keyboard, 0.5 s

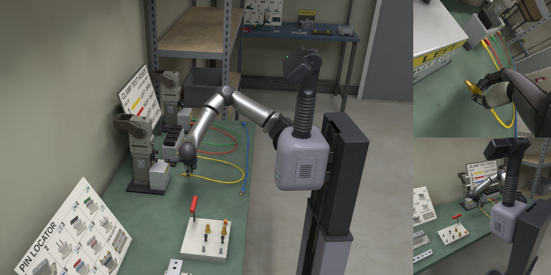R -69 990 1472, 0 100 0, 15 0 99, 10, tips 13 29 104, 20 51 105, 5 51 105, -8 36 47. Base. Camera 1893, 0 48 88, 100 -1 0

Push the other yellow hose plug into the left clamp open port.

> a34 f3 w3 x10
